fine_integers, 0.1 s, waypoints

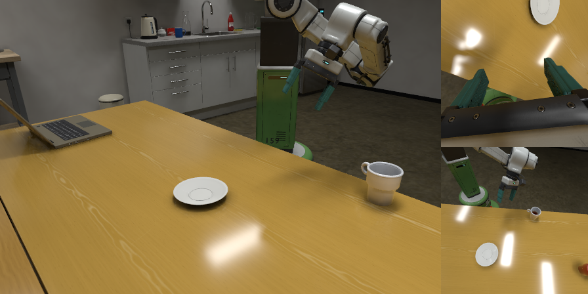R 638 57 963, 15 -46 -88, 7 -88 47, 94. Camera 1571 -32 1202, -91 -14 -39, -14 99 -3
63813,5724,96256,26501,1455,1730,9400

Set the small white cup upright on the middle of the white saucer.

64436,6723,95483,25289,3202,2013,9400
